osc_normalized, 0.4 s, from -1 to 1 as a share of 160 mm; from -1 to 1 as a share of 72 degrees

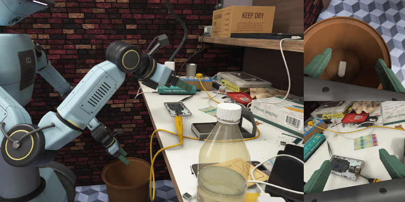R 618 -240 883, 76 48 -43, 48 -87 -12, 92. L 457 213 369, 62 7 -78, 12 -99 1, 85. Camera 457 -908 1027, 12 95 -29, 99 -13 0

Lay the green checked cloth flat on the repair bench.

[0.461, 0.168, -0.138, -0.094, 0.045, -0.053, -0.62, -0.007, -0.124, 0.199, 0.005, -0.015, -0.012, -0.55]
